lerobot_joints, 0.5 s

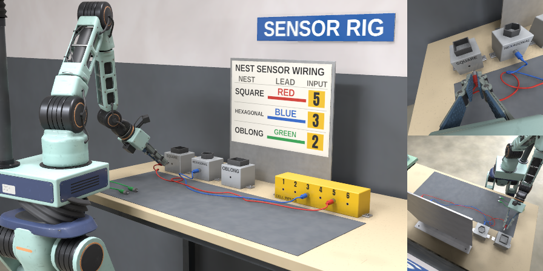R joints -13 33 1 138 41 -43 171, 536 8 60, 72 -26 -64, -33 -94 1, 12. Torso joints 382. Base. Camera -1170 -1140 517, 86 48 -17, 49 -87 0
{"j1.pos": -13.4, "j2.pos": 32.6, "j3.pos": 1.5, "j4.pos": 137.7, "j5.pos": 40.6, "j6.pos": -42.7, "j7.pos": 170.6, "grip.pos": 9, "t1.pos": 382.3, "forward.pos": 0.0, "left.pos": 0.0, "turn_left.pos": 0.0}

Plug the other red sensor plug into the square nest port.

{"j1.pos": -7.6, "j2.pos": 33.8, "j3.pos": 5.7, "j4.pos": 137.7, "j5.pos": 33.7, "j6.pos": -43.9, "j7.pos": 169.8, "grip.pos": 0, "t1.pos": 381.9, "forward.pos": 0.0, "left.pos": 0.0, "turn_left.pos": 0.0}
